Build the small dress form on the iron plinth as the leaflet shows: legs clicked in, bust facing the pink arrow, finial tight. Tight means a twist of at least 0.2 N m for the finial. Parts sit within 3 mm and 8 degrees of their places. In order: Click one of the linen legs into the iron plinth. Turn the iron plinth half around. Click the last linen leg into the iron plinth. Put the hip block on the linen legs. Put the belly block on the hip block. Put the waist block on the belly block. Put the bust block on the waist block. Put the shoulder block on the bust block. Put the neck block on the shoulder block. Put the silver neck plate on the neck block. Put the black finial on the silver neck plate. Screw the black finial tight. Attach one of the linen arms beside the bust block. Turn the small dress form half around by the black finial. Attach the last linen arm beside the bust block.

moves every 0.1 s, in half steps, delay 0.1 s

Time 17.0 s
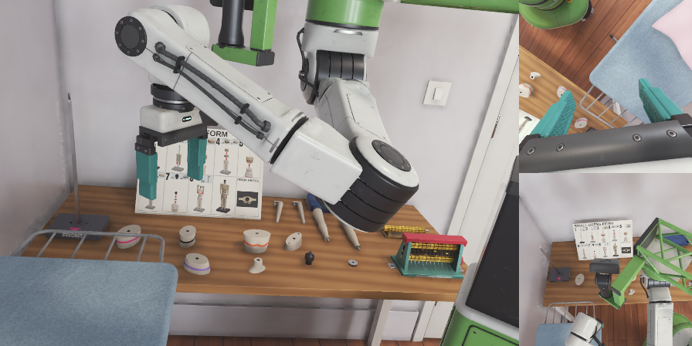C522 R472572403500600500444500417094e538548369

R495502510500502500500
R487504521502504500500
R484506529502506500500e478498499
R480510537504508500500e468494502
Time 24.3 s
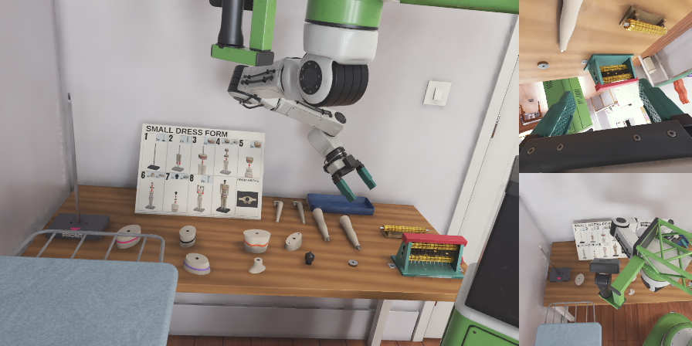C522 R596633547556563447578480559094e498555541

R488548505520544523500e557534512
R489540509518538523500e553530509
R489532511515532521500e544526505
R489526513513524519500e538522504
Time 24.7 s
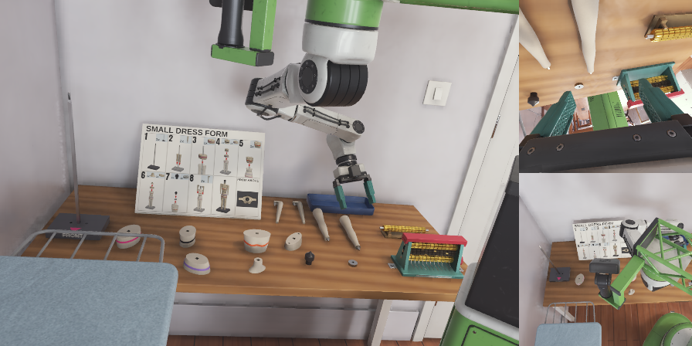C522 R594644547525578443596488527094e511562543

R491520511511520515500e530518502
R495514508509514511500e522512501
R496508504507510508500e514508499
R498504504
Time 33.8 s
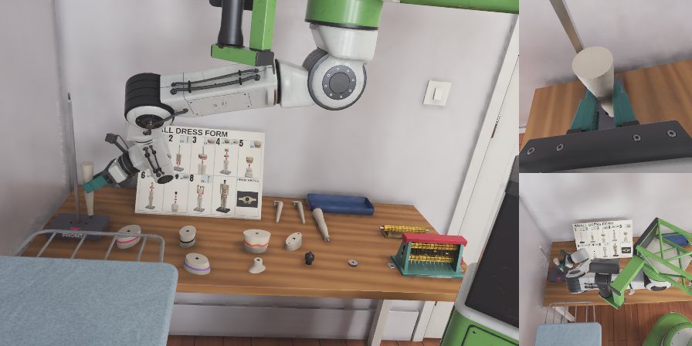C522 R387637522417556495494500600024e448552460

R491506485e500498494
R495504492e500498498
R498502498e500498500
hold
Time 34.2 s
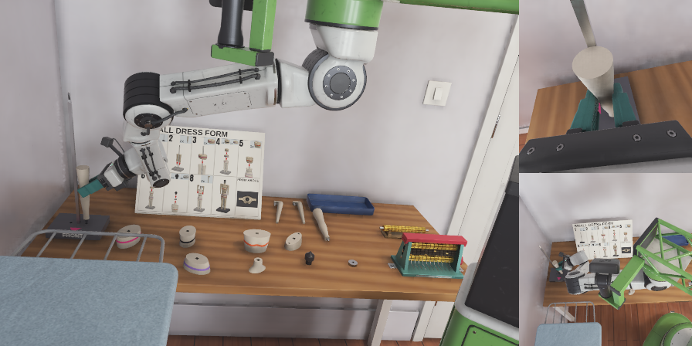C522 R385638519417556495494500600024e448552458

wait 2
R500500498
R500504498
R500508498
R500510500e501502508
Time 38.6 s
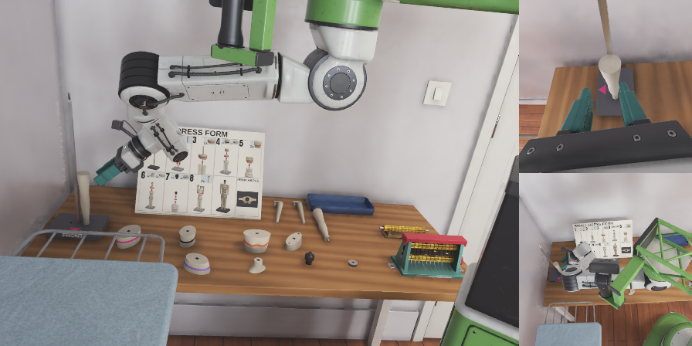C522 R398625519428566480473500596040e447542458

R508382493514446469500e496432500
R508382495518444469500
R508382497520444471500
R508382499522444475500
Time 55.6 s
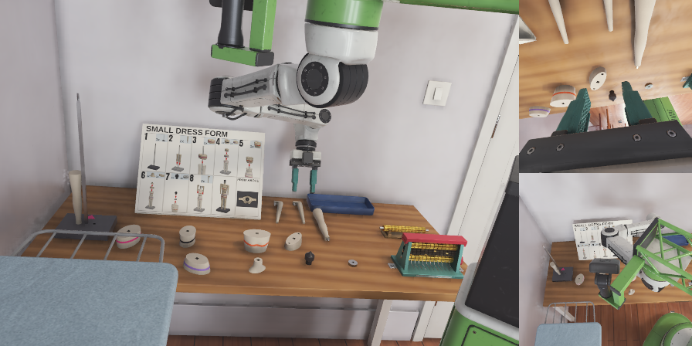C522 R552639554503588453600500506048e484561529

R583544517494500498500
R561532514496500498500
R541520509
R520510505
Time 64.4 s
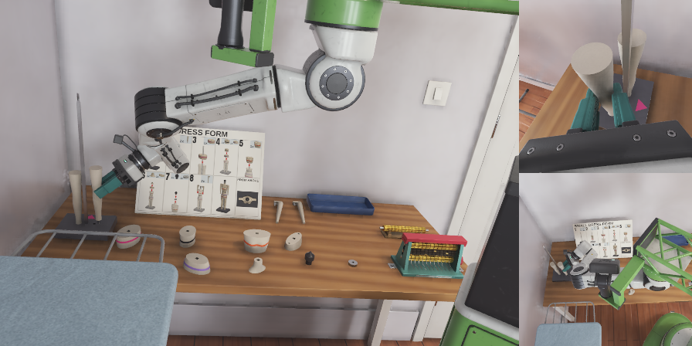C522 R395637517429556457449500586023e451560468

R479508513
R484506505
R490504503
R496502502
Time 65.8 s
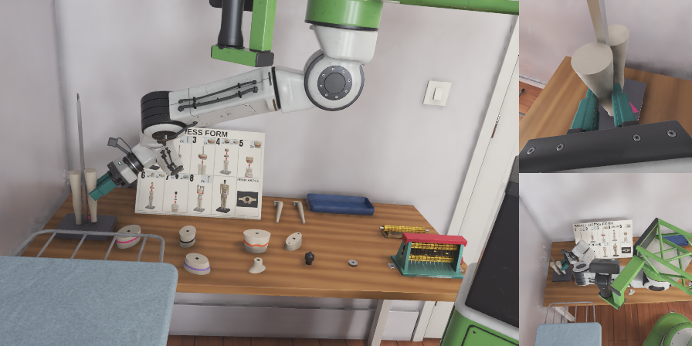C522 R391641519429556458448500586023e453563474

R500510500
R500508500
R500504500
hold
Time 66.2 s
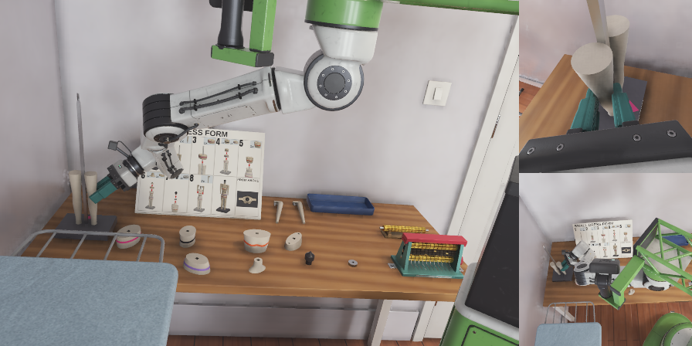C522 R391643519429556458448500586023e453565475

R498502498500500500500
hold
hold
hold
R498498496
R498496496
hold
R500498498
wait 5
R498498496500500500517
hold
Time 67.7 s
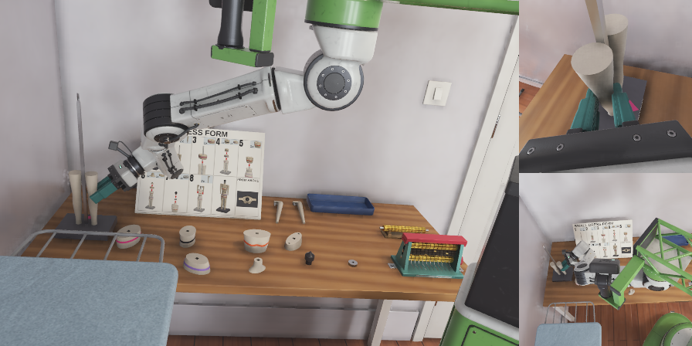C522 R391643520429556458449500586023e453565475

hold
hold
R500500500
hold
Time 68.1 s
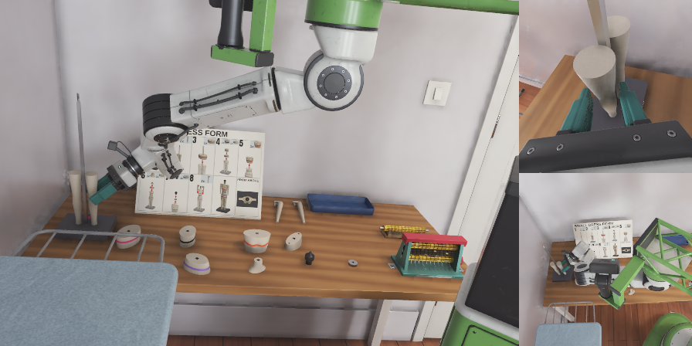C522 R391643519429556457449500586040e453565475

R504498502
R508496505
R515492509
R525488514
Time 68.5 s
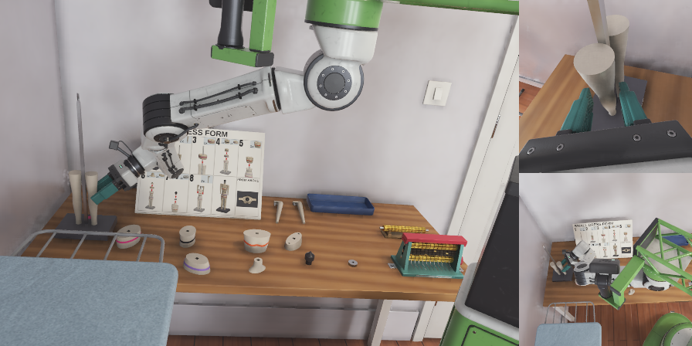C522 R392643520429556457449500586040e453565475

R535486518500496500500
R545490519500492498500
R553498515502484498540
R562508504504472496540
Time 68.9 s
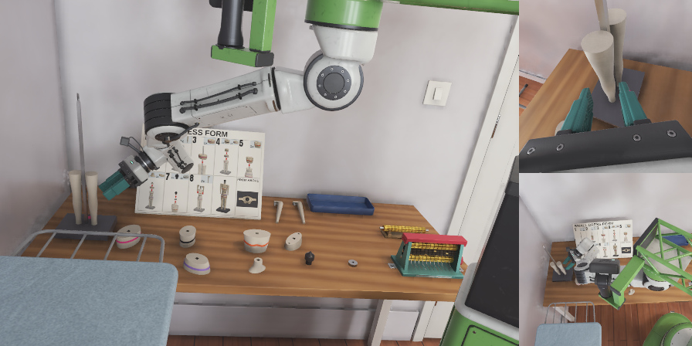C522 R400640524431557455445500584040e454565477

R570520495504462496540
R573530489504452494540
R573536485506450494533
R565534486506454496500
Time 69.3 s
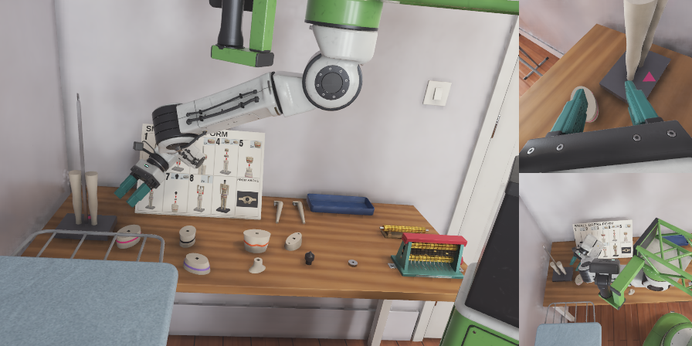C522 R415645522450561439423500564061e458571482

R552526491506464496500
R536518494504474498500
R522510495502484498500
hold
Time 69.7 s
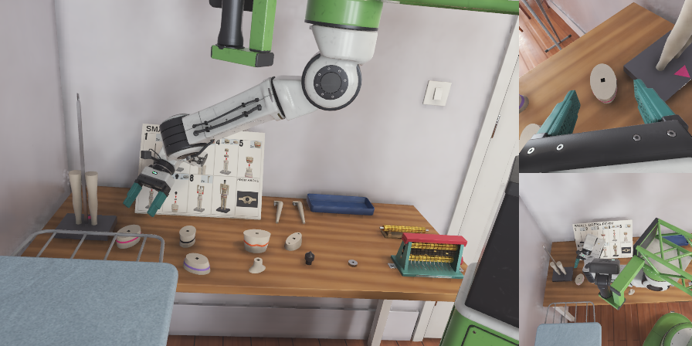C522 R425651520467564431410500543081e462578485

hold
hold
R498508494
R493518486
R488534475500498500500
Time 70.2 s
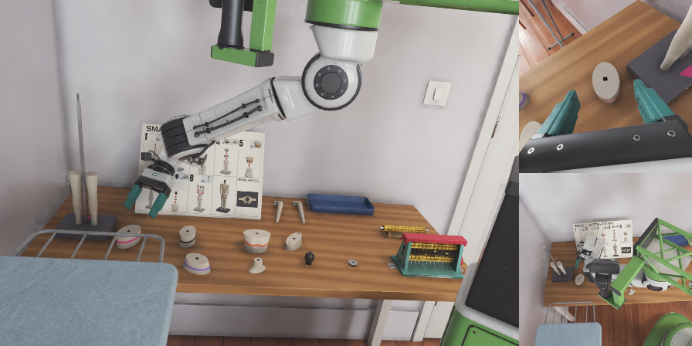C522 R425652520468564431409500542081e462578485

R486544465
R483548461
R484546465
R488540473
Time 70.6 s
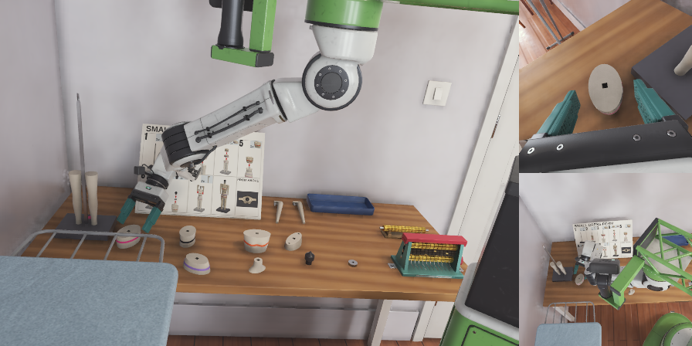C522 R422661512469564430409500541081e464582482

R491528481
R495514488
R497508492
hold
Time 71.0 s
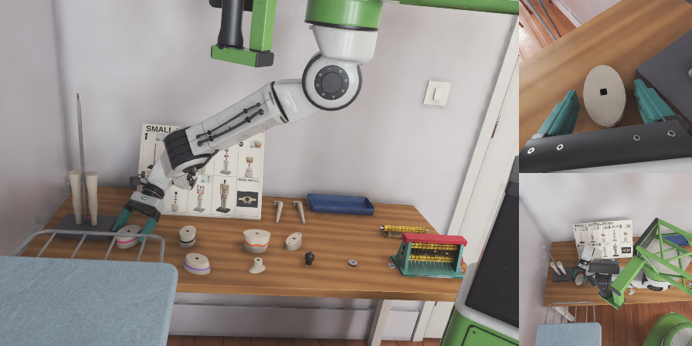C522 R420667508469564430409500541081e465584482

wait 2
R500498500500500500460
R500498500500498500460
R500500500500498500460
hold
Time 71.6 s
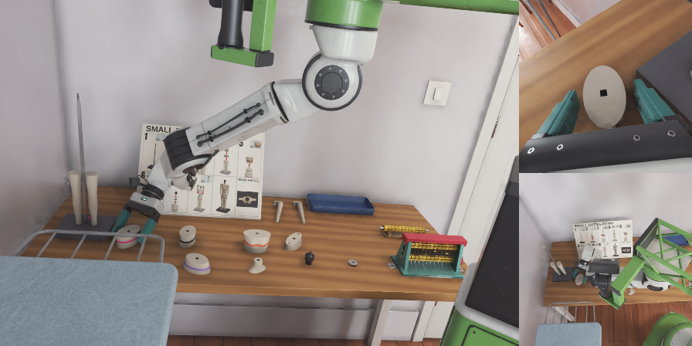C522 R420667508469564430409500541081e466584481

hold
R500498500500502500460
R500498500500502500460
R500498500500500500460
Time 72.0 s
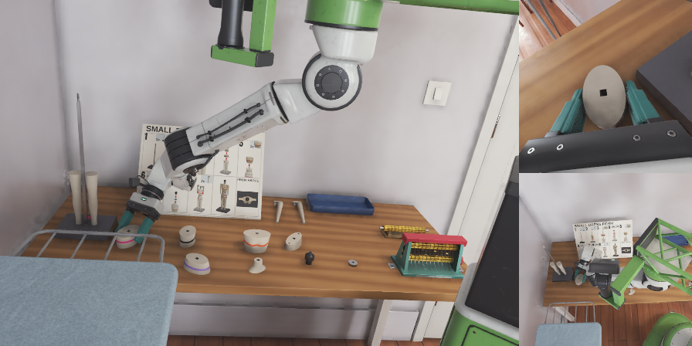C522 R420667508469564430409500541055e466584482

R500500500500500500490
R502500500500500502490
R502498500500500502490
hold
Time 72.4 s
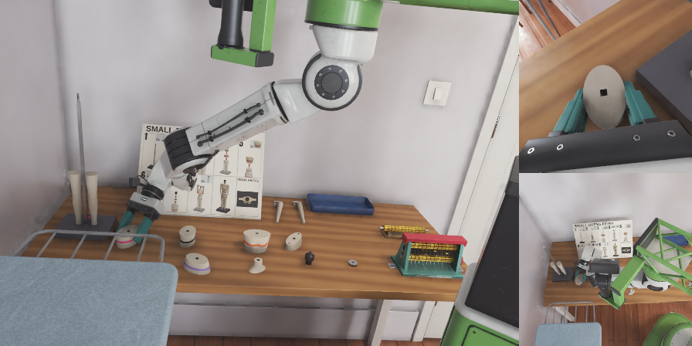C522 R420667508469564430409500541053e466584481

hold
R500500500
hold
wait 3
Re514520495
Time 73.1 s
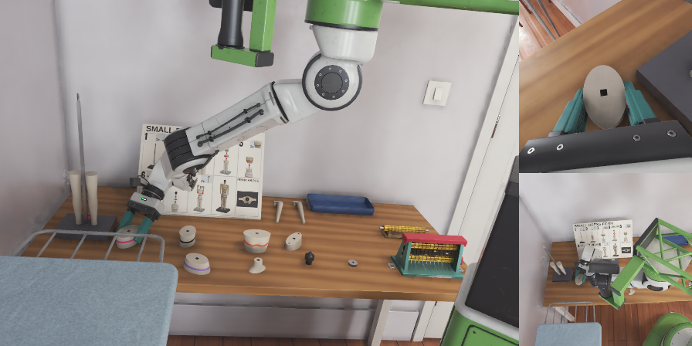C522 R420667508468564430409500541053e466584481

Re524534492
Re528536492
R498498500500500500500e528534496
Re528532498
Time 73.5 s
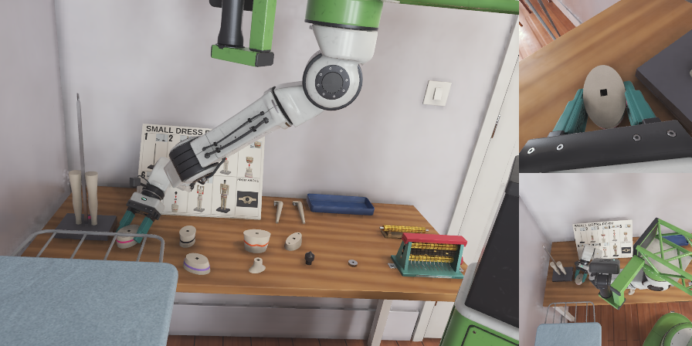C522 R420667508469565430409500541053e470590480

R500494498
R500484498
R500468502
R500452506500504500500e469472478
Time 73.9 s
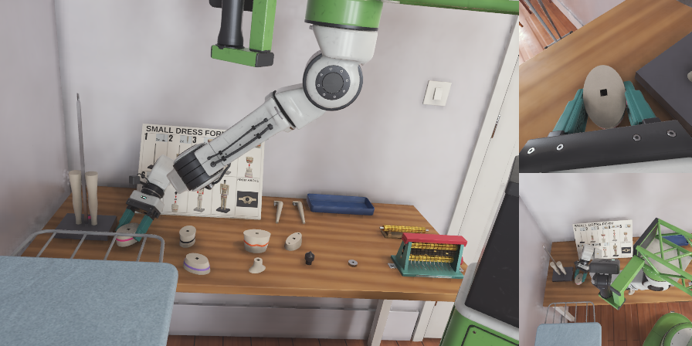C522 R420665508469565430409500541053e473594479

R497434516502510498500e450448473
R494420530506518496500e440428476
R493412551508530493500e437410484
R492410565510540493500e439396494
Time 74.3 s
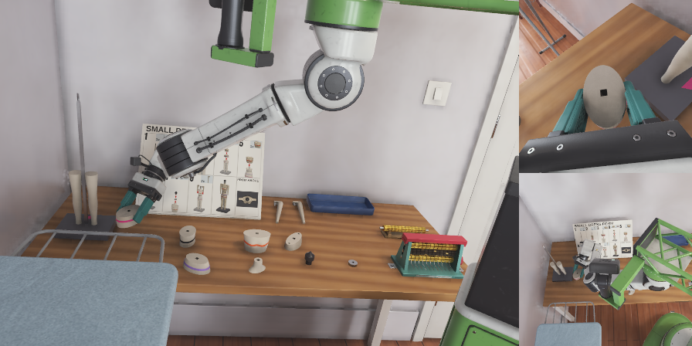C522 R419650513462567436414500551053e464584474

R493410577511546489500e452406499
R491410583511550487500e466424498
R493410575509550489500e475444490
R492408557506546494500e479446483
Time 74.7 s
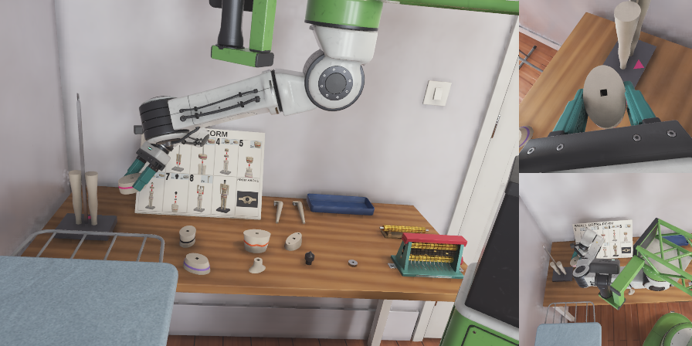C522 R418634527450574454433500574053e453565473

R490408533504538496500e480446475
R489408509500530500500
R489408491498524504500
R491408481496520506500
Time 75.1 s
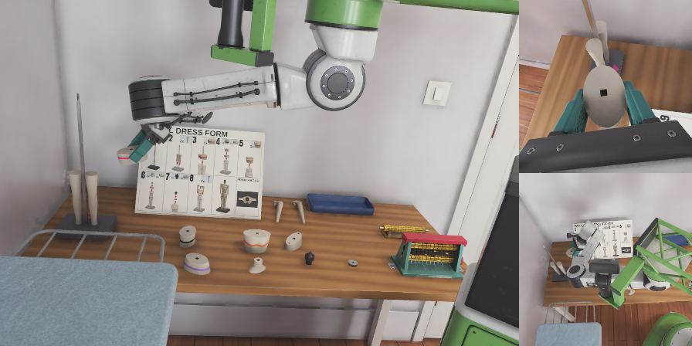C522 R415612535441576473459500591053e449554467

R490406475497518508500
R488406473497516508500
R488406473499516508500
R490406475499518508500e499456452
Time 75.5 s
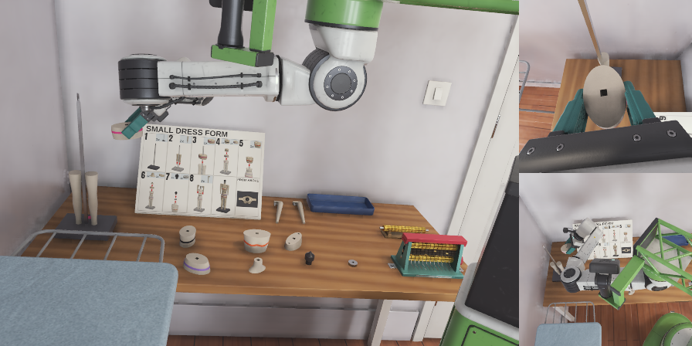C522 R413594530434572480471500596053e446542458

R490406475497518508500e505496448
R488408475499518508500e507524455
R490414475499516508500e508522461
R493424478499514508500e508520465
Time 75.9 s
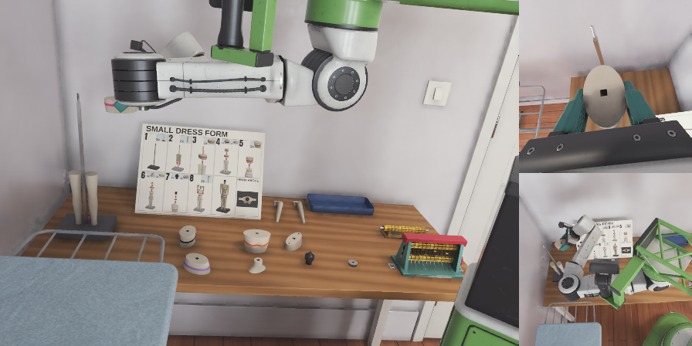C522 R411572524427568490486500599053e447539447

R493440484499512508500e505510480
R495462488e503502484
R498476494500504502500
hold
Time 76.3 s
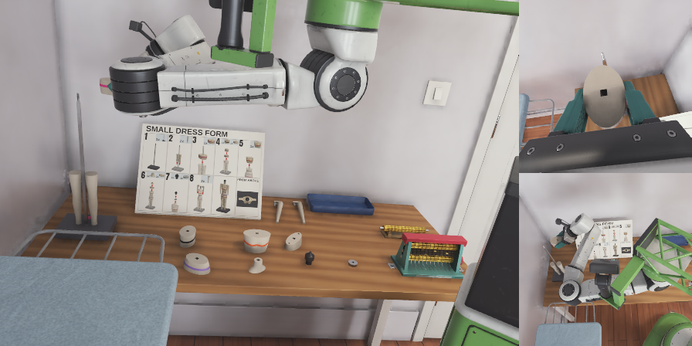C522 R410561521424565494492500600053e448541441

hold
R500500500
hold
R494498498
R482498497e502514498
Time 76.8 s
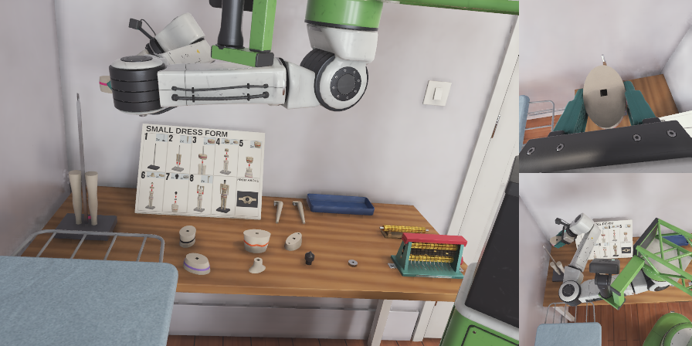C522 R410560521424565495494500600053e448540441

R464500496500502502500
R444500498
R432498496500504502500
R426500497500504500500
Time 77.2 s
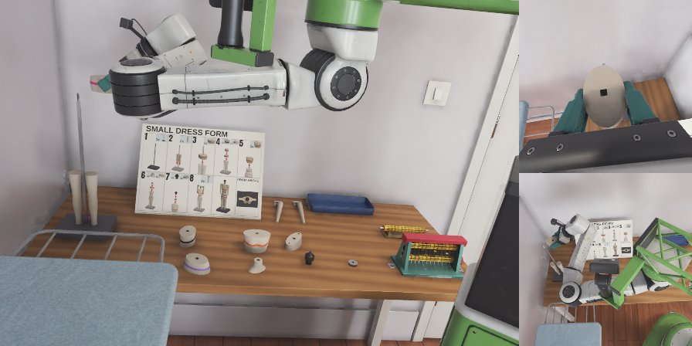C522 R402560520423564495494500600053e449542440

R432502496500504500500
R446504497
R464506498
R480506499
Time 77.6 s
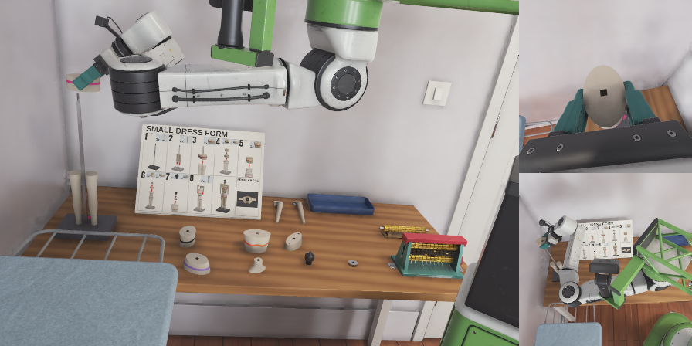C522 R388561520424564497496500600053e449541439

R490504501
hold
hold
hold
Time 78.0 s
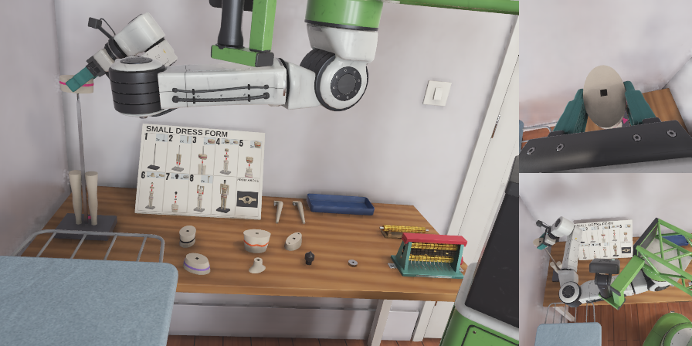C522 R385562520423564497497500600053e449541440

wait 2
R502500500
R502504502
R502508502
R502508500
R500508500
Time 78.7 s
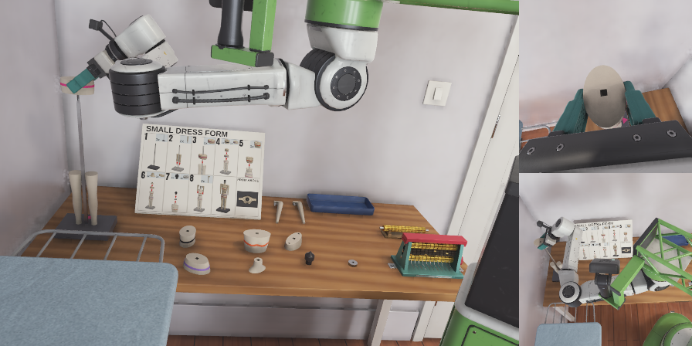C522 R385563520423564497497500600053e449542440

R500508500
hold
hold
hold
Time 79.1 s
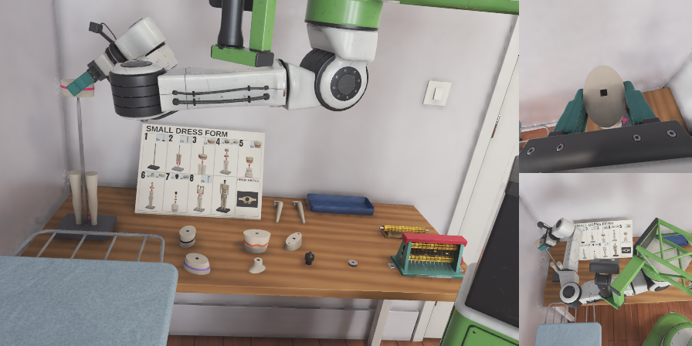C522 R385564520423564497497500600053e449542440

R502504500
R502510500
R500516500
R500522500
R500532498
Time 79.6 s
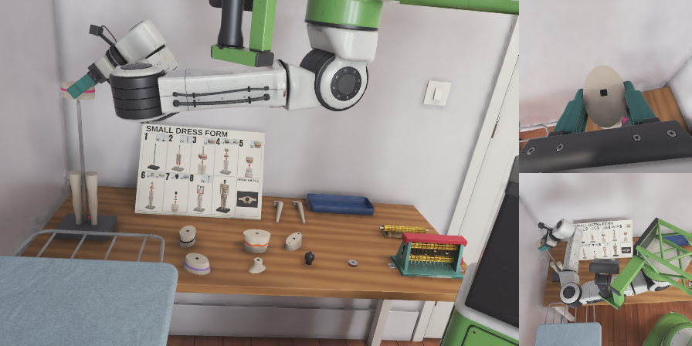C522 R385567520423564497497500600053e449544440

R500542498
R502558500500502500500
R502570500
R502580500
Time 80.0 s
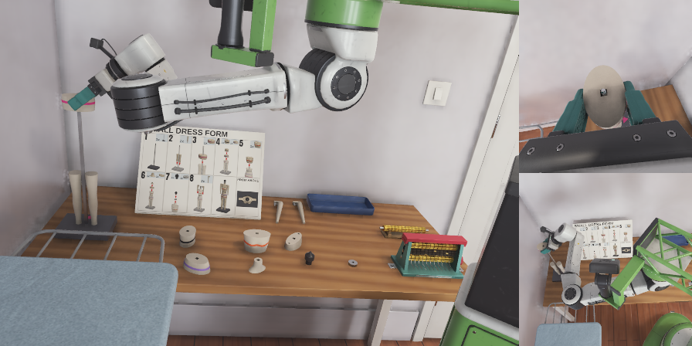C522 R385576520423564498497500600053e450549439

R502584500e510536497
R502586500e504516500
R502586500e504514502
R502586500e504518506
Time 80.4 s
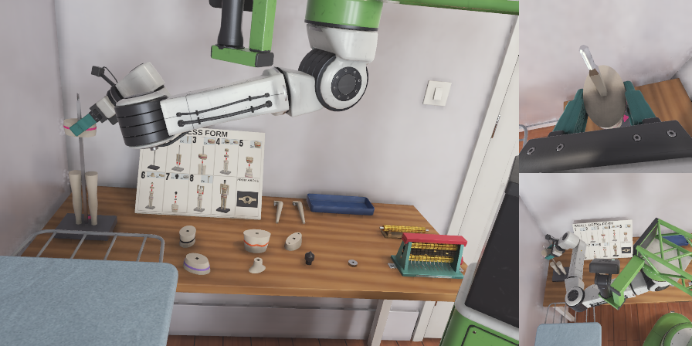C522 R385594520423564498497500600053e452556439

R502586500e501510508
R502578500e501512510
R502568500e505524512
R502552500e507522508
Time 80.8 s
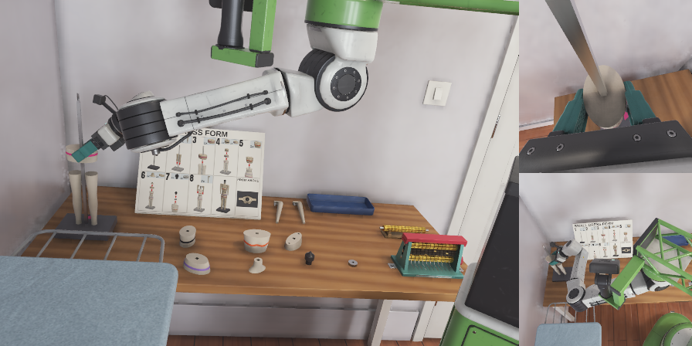C522 R385612520423564498497500600053e452559441

R502534500e504514504
R502516500e500504504
R502508500e500500500
hold
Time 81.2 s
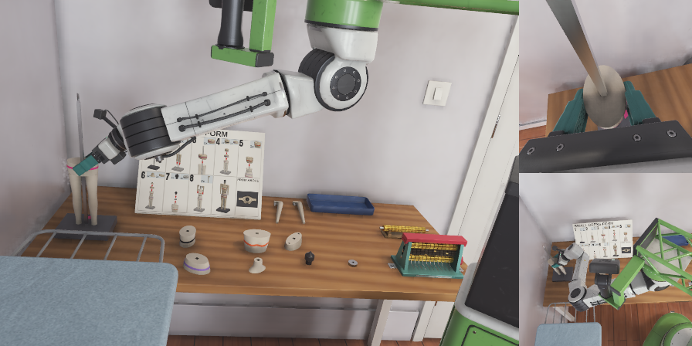C522 R385620520423564498497500600053e453563442

hold
R500498500
hold
hold
hold
R500500500500500500524
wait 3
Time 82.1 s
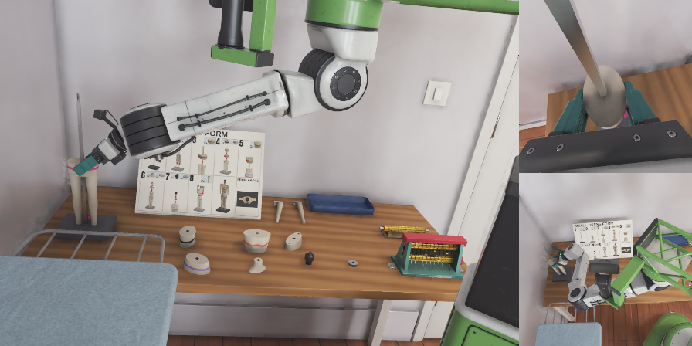C522 R385620520423564498497500600053e453562442

hold
hold
hold
hold
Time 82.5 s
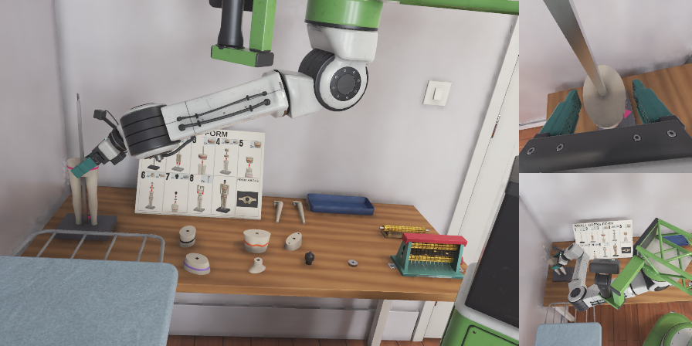C522 R385620520423564498498500600077e453562442

R504498500
R514496501
R526494502e498494498
R542490503e498488494
